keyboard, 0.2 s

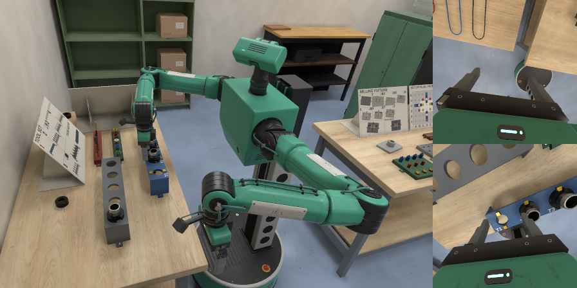R -243 767 1035, 1 100 0, -10 0 100, 74. L 43 655 474, 0 100 0, -34 0 94, 110. Base. Camera 960, 5 56 83, 100 -9 0

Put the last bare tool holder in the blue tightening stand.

R> a10 r1 s47 e7
